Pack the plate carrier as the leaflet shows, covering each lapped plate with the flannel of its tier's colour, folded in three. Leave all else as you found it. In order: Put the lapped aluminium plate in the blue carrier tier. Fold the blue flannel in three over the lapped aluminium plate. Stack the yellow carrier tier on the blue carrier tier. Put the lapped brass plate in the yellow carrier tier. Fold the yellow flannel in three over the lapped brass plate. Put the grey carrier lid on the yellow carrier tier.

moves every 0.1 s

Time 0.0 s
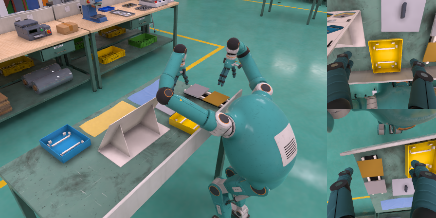C535 R597699619500600500429500430126t500425646i512574647m488574647e630677675 L519700596500600500571500570126t500575645i512426647m488426647e498677533

hold
Rt500498499i500503499m500503499
Rt500490494i500510495m500510495
Rt500481487i500520488m500520488
Rt500477483i500524484m500524484
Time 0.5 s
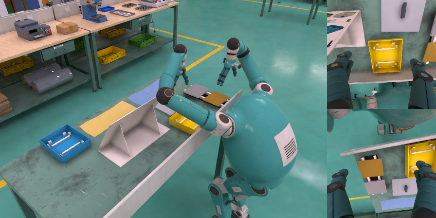C535 R597699619500600500429500430126t500412637i512587640m488587640e630677675 L519700596500600500571500570126t500575645i512426647m488426647e498677533

Rt500482485i500520486m500520486
hold
hold
hold
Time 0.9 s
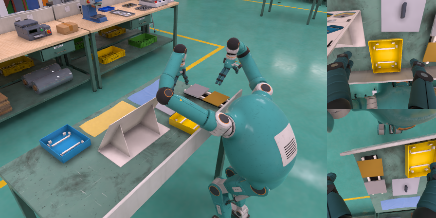C535 R597699619500600500429500430126t500399626i512602629m488602629e630677675 L519700596500600500571500570126t500575645i512426647m488426647e498677533

R499501501500501500500t500500501i500499500m500499500
R496504506500505500500t500509508i500490506m500490506e508499502
R492508513500509500500t500512510i500487508m500487508e516498503
R489511520500513500500t500512509i500487508m500487508e522497504
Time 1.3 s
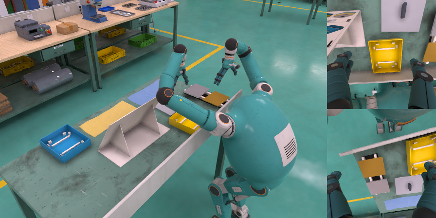C535 R595702623500600500423500437126t500407634i512592635m488592635e634677676 L519700596500600500571500570126t500575645i512426647m488426647e498677533

R486513524500516500500t500512509i500488508m500488508e524496503
R484515526500518500500t500503502i500498501m500498501e521498503
R484516527500518501500t500512506i500491504m500491504e513504504
R484515526500518501500t500501501i500499501m500499501e507508505
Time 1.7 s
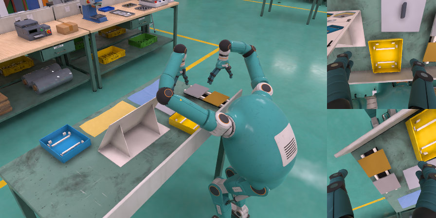C535 R588708634500600500409500459126t500418640i512583640m488583640e642677677 L519700596500600500571500570126t500575645i512426647m488426647e499677533

R484515525501518500500t500510505i500492504m500492504e503508505
R483516525501518500500t500497499i500502500m500502500
R483516525500517501500t500503501i500498501m500498501
R484516526500517501500t500514505i500490504m500490504
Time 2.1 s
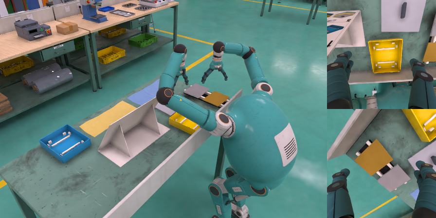C535 R581715645500600500401500484126t500420642i512581642m488581642e642681679 L519700596500600500571500570126t500575645i512426647m488426647e499677533

R485516527501518500500t500501501i500499501m500499501
R484515526501518500500t500507503i500494503m500494503
R484515525500518500500t500490496i500506498m500506498
R484516525500517500500
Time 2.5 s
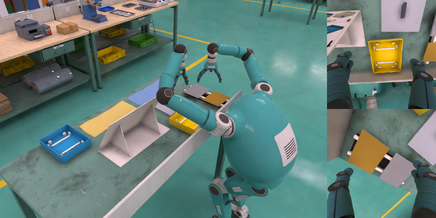C535 R574721656501600499401501511126t500422643i512578644m488578644e641685681 L519700596500600500571500570126t500575645i512426647m488426647e499677533

R483516526501517501500
R484516525501517501500e496504501
R485515524500518500500
R486514525500518500500
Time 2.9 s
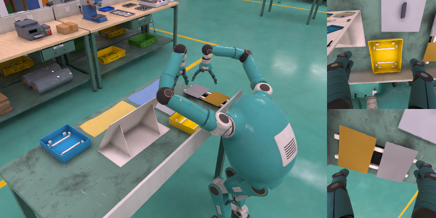C535 R567728667501600499407501537126t500417641i512582642m488582642e639687682 L519700596500600500571500570126t500575645i512426647m488426647e498677533

R486515526500517500500
R486515526501517500500
R487514522501515501500
R489511517501512501500
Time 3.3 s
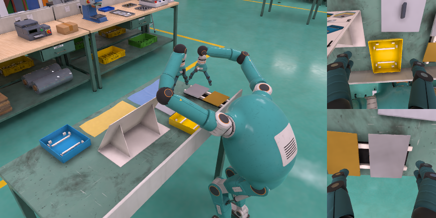C535 R562734677500600500418500557126t500417641i512582642m488582642e635691682 L519700596500600500571500570126t500575645i512426647m488426647e499677533

R492508513500509500500
R496503507500505500500
hold
hold
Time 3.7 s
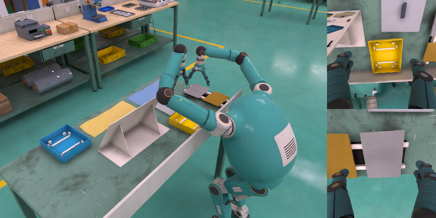C535 R560736679500600500422500562126t500417641i512582642m488582642e633692682 L519700596500600500571500570126t500575645i512426647m488426647e498677533

hold
R499514499
R497527498e502509503
R498535499e501512504
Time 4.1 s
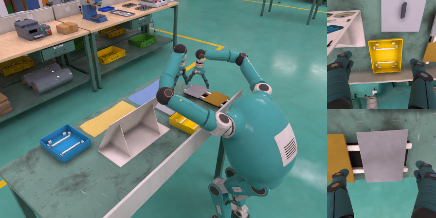C535 R559743679500600500422500562126t500417641i512582642m488582642e633694683 L519700596500600500571500570126t500575645i512426647m488426647e498677533

R498534500e502513504
R499529501e501510503
R498520500e500508502
R499510500
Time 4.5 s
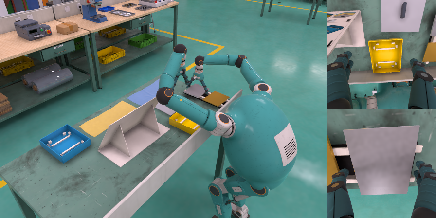C535 R559754679500600500422500562126t500417641i512582642m488582642e633698684 L519700596500600500571500570126t500575645i512426647m488426647e499677533

hold
R500500501
hold
R500500500500501500500
hold
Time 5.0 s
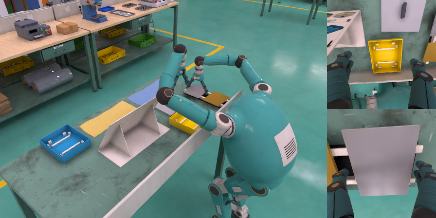C535 R559754679500600500422500563126t500417641i512582642m488582642e633699684 L519700596500600500571500570126t500575645i512426647m488426647e499677533

hold
Rt500506504i500495503m500495503
hold
Rt500506504i500494503m500494503
Rt500504502i500494503m500494503
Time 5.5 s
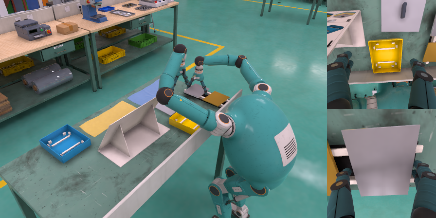C535 R559754679500600500422500563126t500422644i512577645m488577645e633699684 L519700596500600500571500570126t500575645i512426647m488426647e498677533

Rt500503501i500495502m500495502
Rt500503500i500496501m500499500
Rt500503500i500501499m500501499
Rt500503500
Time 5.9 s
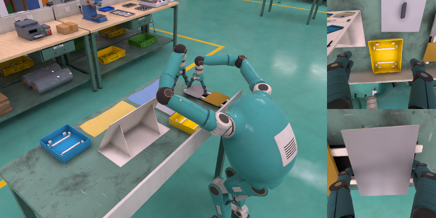C535 R559754679500600500422500563126t500427645i512575646m488575645e633699684 L519700596500600500571500570126t500575645i512426647m488426647e498677533

Rt500505500i500502500m500501500
Rm500502499
Rt500502500i500501499
Rt500511504i500491503m500492503
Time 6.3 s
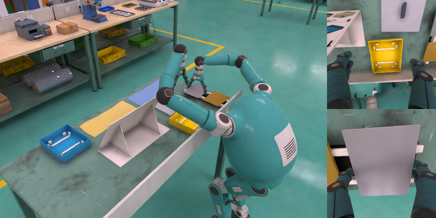C535 R559754679500600500422500563126t500430645i512576645m488577645e633699684 L519700596500600500571500570126t500575645i512426647m488426647e499677533

Rt500525505i500481505m500481506
Rt500536504i500473507m500473507
Rm500475506
Rt500538501i500472507m500472507
hold
Rt500537501
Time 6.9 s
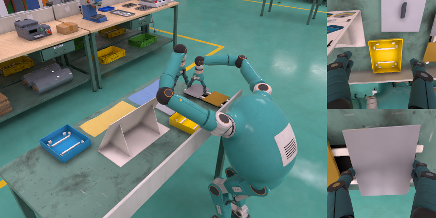C535 R559754679500600500422500563124t500433646i512574646m488574646e633699684 L519700596500600500571500570126t500575645i512426647m488426647e499677533

Ri500471507
hold
R499497500
R500494500
R500490500
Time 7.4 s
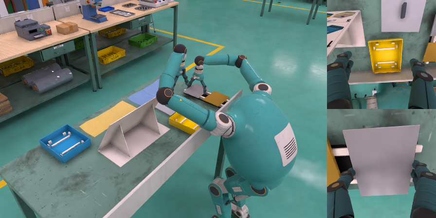C535 R559753679500600500422500563124t500433646i512574646m488574646e633698684 L519700596500600500571500570126t500575645i512426647m488426647e498677533

R500485500
R499477500
R499468499
R499460499
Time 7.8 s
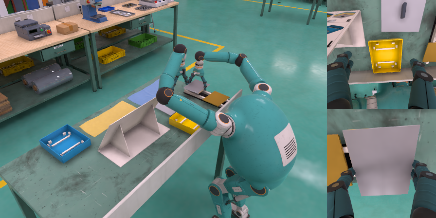C535 R559743679500600500422500563124t500433646i512574646m488574646e633695683 L519700596500600500571500570126t500575645i512426647m488426647e499677533

R501458500
R501462500e498482493
R500470500
R500482500
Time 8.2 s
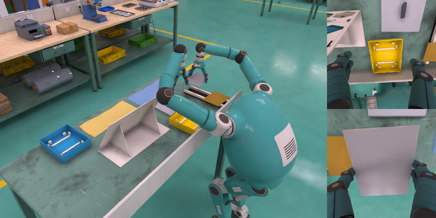C535 R559729679500600500422500563124t500433646i512574646m488574646e631689681 L519700596500600500571500570126t500575645i512426647m488426647e498677533

R500492500
hold
hold
R500494499e499503501 L500497499
R500486498e495509503 L501489499e502490499
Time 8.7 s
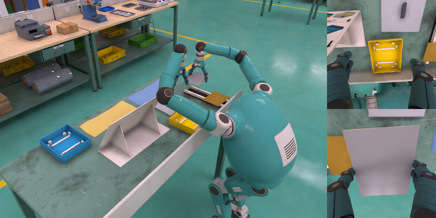C535 R559727679500600500422500563124t500433646i512574646m488574646e631689680 L519700596500600500571500570126t500575645i512426647m488426647e499677533

R501478499501500501500e491509503 L501481499e503482499
R501473500e490505501 L501475499501500501500e504477499
R501474500e489500498 L501476499e504478499
R500479499e492495497 L500480500500500500500e503481500
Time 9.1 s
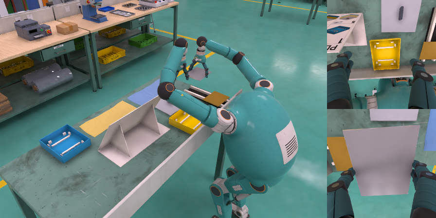C535 R559717679499600501422499563124t500433646i512574646m488574646e627691681 L519690596499600501571500570126t500575645i512426647m488426647e500668533

R499489500499500499500e497490497 L499490501e501485499
R499497500 L499498501
R500501500
L499501500
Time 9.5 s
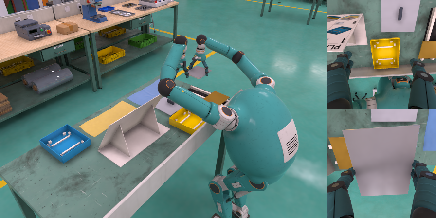C535 R559716679500600500422501563124t500433646i512574646m488574646e626689681 L519688596500600500571500570126t500575645i512426647m488426647e500665532

R500496500 L500498500500500500500
Rt500537502m500473507
B499499500
B497494498
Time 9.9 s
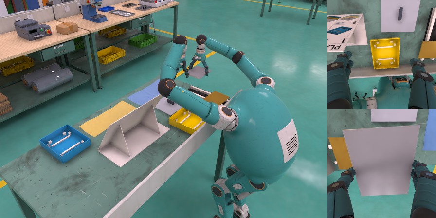C535 R559715679500600500422500563124t500433646i512574646m488574646e627689680 L519688596500600500571500570126t500575645i512426647m488426647e501664533

B494486495
L503499500500500500500 B490479493
L504498501 B486473491
B484469490
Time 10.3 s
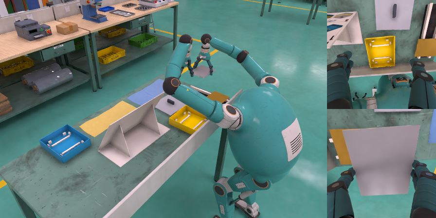C535 R570715684500600500423500564124t500433646i512574646m488574646e637689683 L528688601500600500572500569126t500575645i512426647m488426647e509665538

B484468489
B485470490
B487473491
B490478493
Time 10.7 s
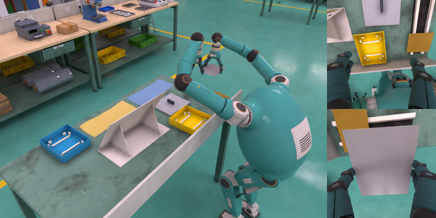C535 R588715690500600500425500567124t500433646i512574646m488574646e655689687 L544688609500600500574500567126t500575645i512426647m488426647e522664546

B493486495
B497494498
B499498501
L497501499 B499498505
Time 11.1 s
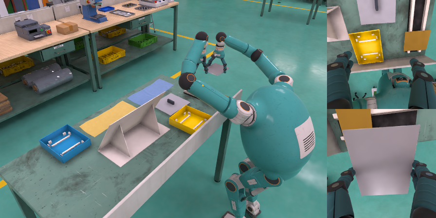C535 R593715691500600500426500567124t500433646i512574646m488574646e661689689 L549688611500600500575500566126t500575645i512426647m488426647e527664548

B498496508
B497494511
Rt500538501m500474506 B496491514
B496489518
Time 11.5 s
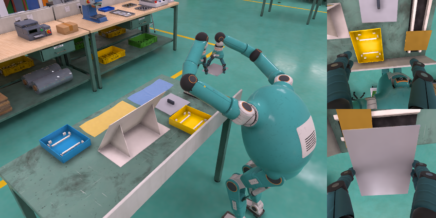C535 R592715690500600500424500565124t500433646i512574646m488574646e659689690 L549688608500600500573500569126t500575645i512426647m488426647e529664545

B495487521
B494485525
B493483528
B492481531
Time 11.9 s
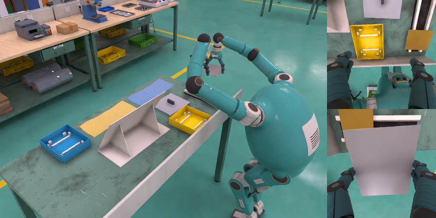C535 R588715688500600500419500559124t500433646i512575646m488575646e656689692 L552688603500600500568500574126t500575645i512426647m488426647e537665538

B492480534
B491478537
B491476540
B490475543
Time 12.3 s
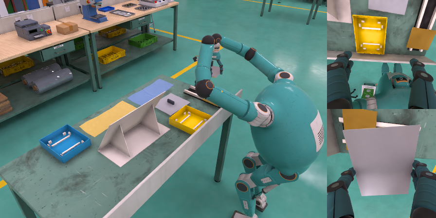C535 R584715683500600500413500550124t500433646i512575646m488575646e651689695 L557688595500600500559500581126t500575645i512426647m488426647e549665529

B489473546
B489471548
B489470550
B488468552
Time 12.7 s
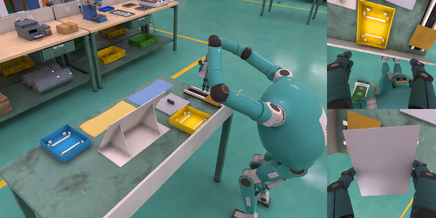C535 R579715677500600500407500537124t500433646i512575646m488575646e643689698 L565688585500600500547500588126t500575645i512426647m488426647e566665519

B487467554
B487466557
B487465559
B486464561
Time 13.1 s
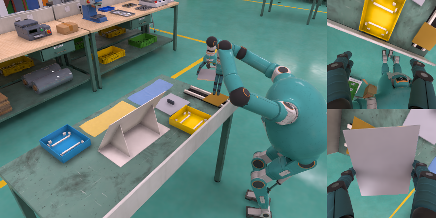C535 R574715669500600500402500521124t500433646i512575646m488575646e634689700 L576688576500600500532500595126t500575645i512426647m488426647e588665511

B486463563
B486462563
B486461564
B485459567
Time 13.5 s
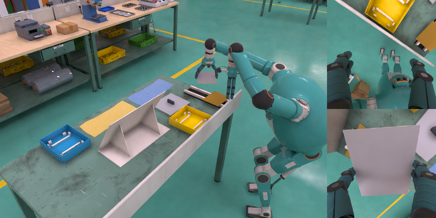C535 R571715658500600500400500502124t500433646i512575646m488575646e623689700 L590688568500600500513500599126t500575645i512426647m488426647e614665507

B485459568
B485458569
B485458569
B484458570
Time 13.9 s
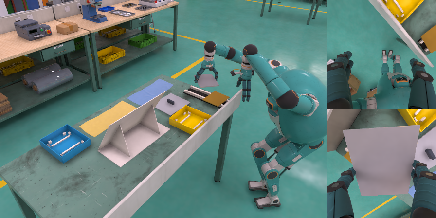C535 R569715647500600500402500482124t500433646i512575646m488575646e612689699 L606688562500600500492500600126t500575645i512426647m488426647e643665507

B484458570
B485458571
B485458570
B485458570
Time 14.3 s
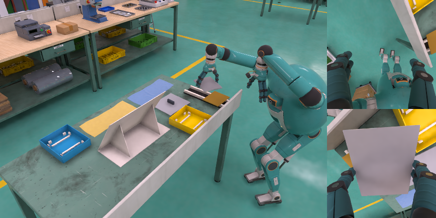C535 R570715635500600500408500461124t500433646i512575646m488575646e601689695 L624688560500600500472500596126t500575645i512426647m488426647e671665514

B484457570
B484458570
B485459569
B485459568
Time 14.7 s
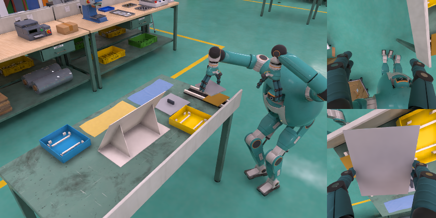C535 R574715624500600500418500443124t500433646i512575646m488575646e591689688 L642688562500600500452500588126t500575645i512426647m488426647e698665526

B485459567
B485460566
Rm500475507 B486461565
B486462564
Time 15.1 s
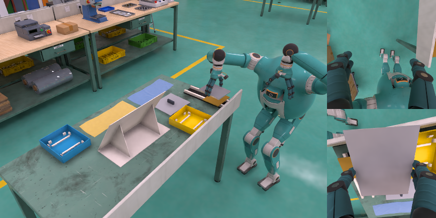C535 R579715614500600500431500428124t500433646i512575646m488575646e583689681 L658688567500600500436500577126t500575645i512426647m488426647e720665543

B486463562
B486464560
B487465558
B488466556
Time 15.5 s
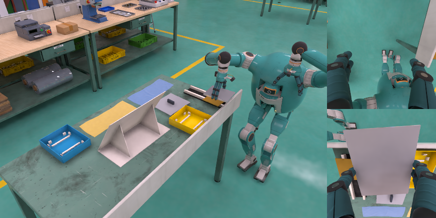C535 R585715606500600500445500417124t500434646i512575646m488575646e578689673 L672688574500600500423500564126t500575645i512426647m488426647e737665562

B488468554
B488469552
B488470550
B489472548
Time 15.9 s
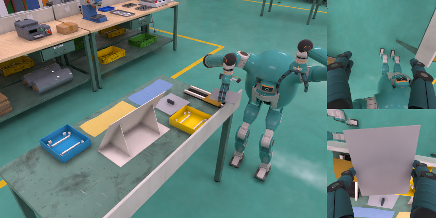C535 R592715600500600500459500409124t500434646i512575646m488575646e574689665 L682688582500600500414500551126t500575645i512426647m488426647e748665580

B490474544
B490475541
B490476539
B491479536
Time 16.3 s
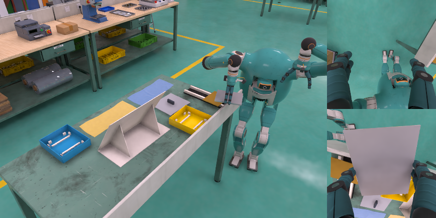C535 R598715596500600500471500404124t500434646i512575646m488575646e572689658 L690688589500600500408500540126t500575645i512426647m488426647e756665596

B492481533
B493483530
B494484527
B495486523
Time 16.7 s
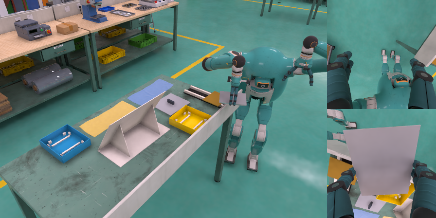C535 R603715593500600500479500402124t500434646i512575646m488575646e571689653 L695688595500600500405500531126t500575645i512426647m488426647e760665608

B495488520
B495490517
B496492513
B498494510
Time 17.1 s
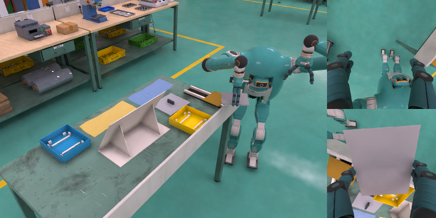C535 R605715592500600500485500401124t500434646i512575646m488575646e570689650 L697688599500600500403500526126t500575645i512426647m488426647e761665615

B499496507
hold
B499499500
B499498499
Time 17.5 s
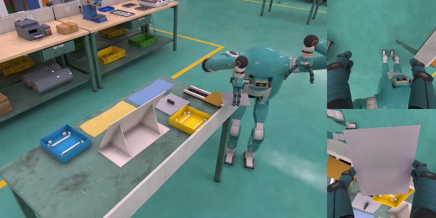C535 R606715592500600500486500401124t500434646i512575646m488575646e570689649 L698688600500600500403500525126t500575645i512426647m488426647e762664617

B499495499
Ri500469507m500475506 B498493498
B498491497
B497489496
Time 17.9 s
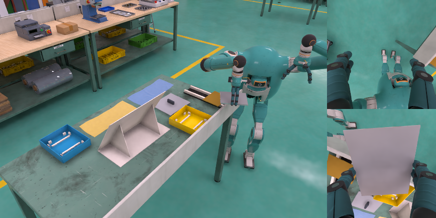C535 R602715594500600500485500401124t500434646i512575646m488575646e567689651 L695688601500600500403500526126t500575645i512426647m488426647e759665618

B497486496
B496484496
B496482495
B495481494
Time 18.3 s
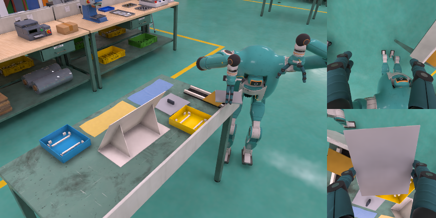C535 R595715598500600500484500401124t500434646i512575646m488575646e561689656 L687688604500600500404500527126t500575645i512426647m488426647e751665620

B494479493
B494477493
B494475492
B494473492
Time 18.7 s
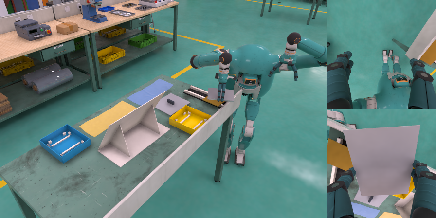C535 R584715605500600500482500402124t500434646i512575646m488575646e551689664 L676688609500600500404500529126t500575645i512426647m488426647e740664623

B493471491
B492470491
B492469491
B492467490
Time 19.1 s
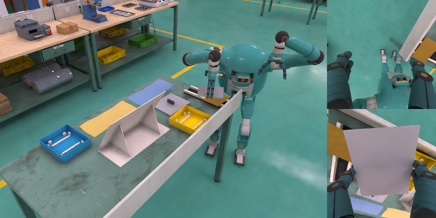C535 R569715614500600500479500402124t500434646i512575646m488575646e538689674 L662688616500600500405500532126t500575645i512426647m488426647e726665628

B491466489
B491465489
B491464489
B490462489
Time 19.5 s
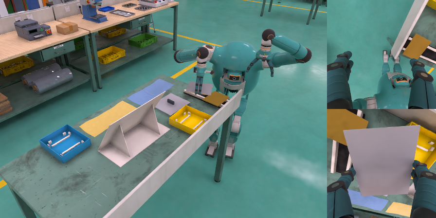C535 R552715625500600500476500403124t500434646i512575646m488575646e523689686 L645688624500600500406500535126t500575645i512426647m488426647e710664634

B490461488
B490461488
B490461488
B490460488
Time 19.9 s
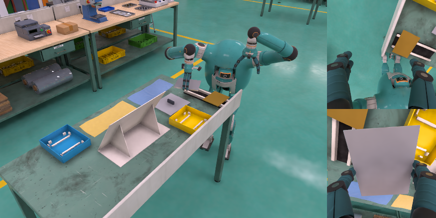C535 R534715638500600500472500404124t500434646i512575646m488575646e507689700 L626688634500600500407500538126t500575645i512426647m488426647e692664642

B490459488
B489459488
Rt500538502m500476506 B489459487
B489459487
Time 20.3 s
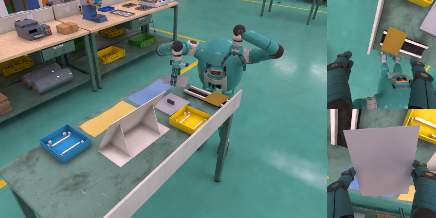C535 R515715653500600500469500405124t500434646i512575646m488575646e490689716 L607688645500600500409500541126t500575645i512426647m488426647e673665650

B490459487
B490459488
B490460488
B489460488
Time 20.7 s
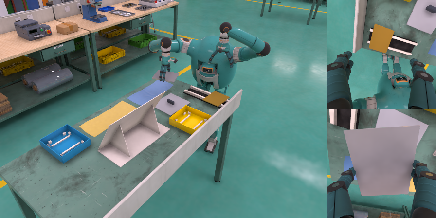C535 R497715668500600500465500406124t500434646i512575646m488575646e475689731 L589688656500600500411500545126t500575645i512426647m488426647e655665660

B489460488
B490461488
B491462488
B491463488
